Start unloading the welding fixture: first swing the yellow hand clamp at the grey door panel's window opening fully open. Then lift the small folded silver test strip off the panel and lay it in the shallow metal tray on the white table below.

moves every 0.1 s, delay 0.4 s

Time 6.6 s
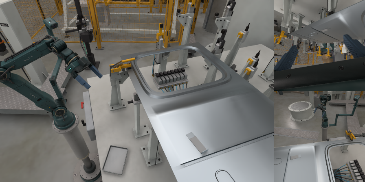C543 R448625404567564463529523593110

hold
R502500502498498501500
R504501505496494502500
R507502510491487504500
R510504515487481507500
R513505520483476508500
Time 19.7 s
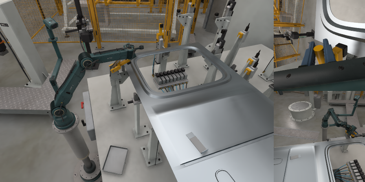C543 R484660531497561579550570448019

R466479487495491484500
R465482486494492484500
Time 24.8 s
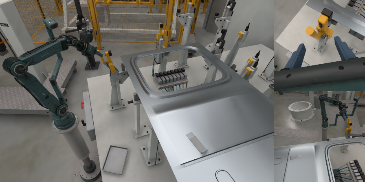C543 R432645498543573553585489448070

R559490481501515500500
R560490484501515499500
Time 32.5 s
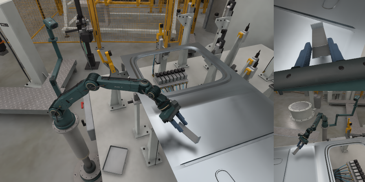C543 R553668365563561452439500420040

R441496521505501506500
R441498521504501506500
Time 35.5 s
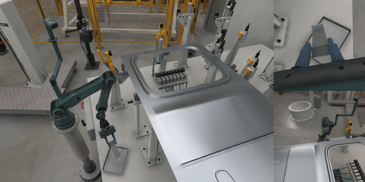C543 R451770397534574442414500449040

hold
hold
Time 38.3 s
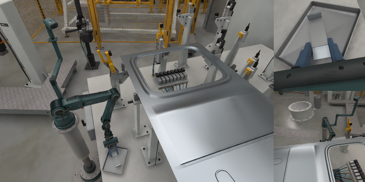C543 R452802394530560426407499462040

hold
R500498500
R500493500
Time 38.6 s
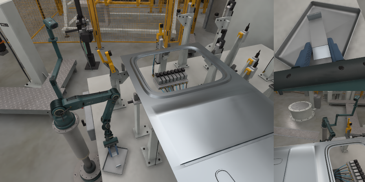C543 R452802394530560426407499462040

R500486500
R499474502501500500500
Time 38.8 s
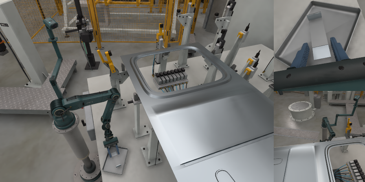C543 R452802394530560426407499462058

R499464504503500501507
R497456509508500503500
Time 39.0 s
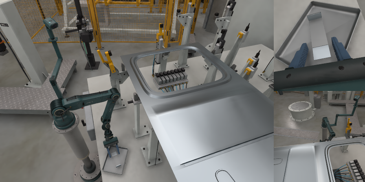C543 R452802394530560426407499462058

R494453513512500505513
R493454515513500506500
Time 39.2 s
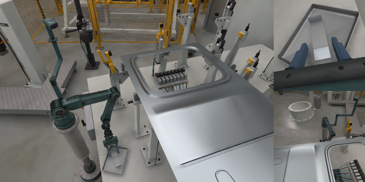C543 R452799394530561426407500462058

R493460514512500505513
R495470511510500504500
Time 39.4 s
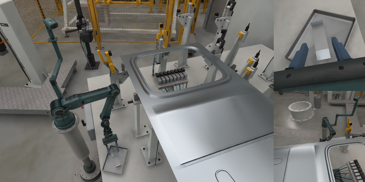C543 R452791395529563428407500462058

R496480508507500503500
R499490504
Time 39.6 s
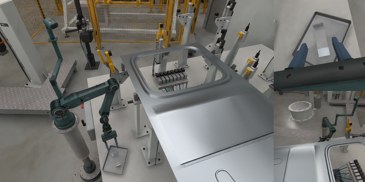C543 R451784397528568432407500462059

R500497502501500501500
R500500500
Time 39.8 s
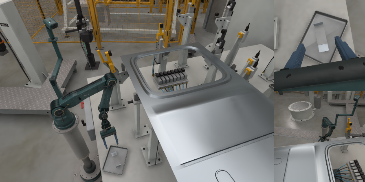C543 R449775400525575439407500462072

hold
hold
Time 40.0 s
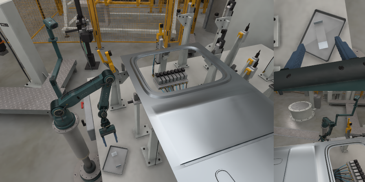C543 R449771402524578443408500462072

hold
hold
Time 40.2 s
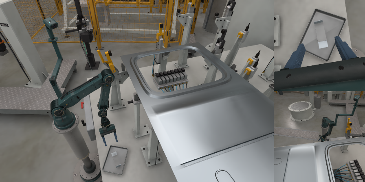C543 R449771402523579443408500462072

hold
hold
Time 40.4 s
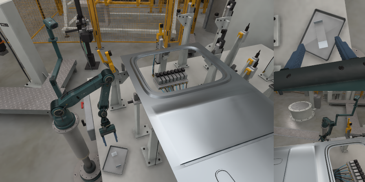C543 R449771402523579443408500462072

hold
hold
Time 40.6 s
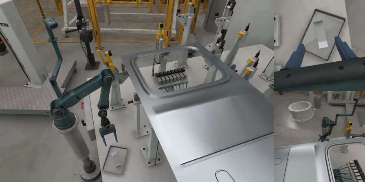C543 R449771402523579443408500462072

hold
hold
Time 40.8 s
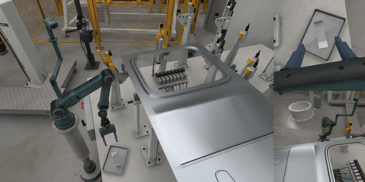C543 R449771402523579443408500462072

done
